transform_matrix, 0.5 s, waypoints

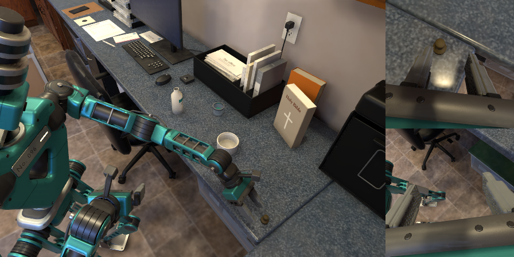R 351 -28 203, -9 76 -65, 99 14 3, 94. L 736 45 55, 63 -33 -71, -46 -89 1, 50. Camera 611 -366 837, -12 68 -72, 99 17 -1
right matrix: -0.118 0.989 -0.086 0.351 0.640 0.142 0.755 -0.028 0.759 0.034 -0.650 0.203; gripper: 0.094
left matrix: 0.632 -0.457 0.627 0.736 -0.320 -0.890 -0.326 0.045 0.706 0.005 -0.708 0.055; gripper: 0.050

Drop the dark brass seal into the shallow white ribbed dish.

right matrix: -0.118 0.989 -0.086 0.351 0.640 0.142 0.755 -0.028 0.759 0.034 -0.650 0.175
left matrix: 0.631 -0.456 0.627 0.736 -0.319 -0.890 -0.326 0.045 0.707 0.006 -0.707 0.055
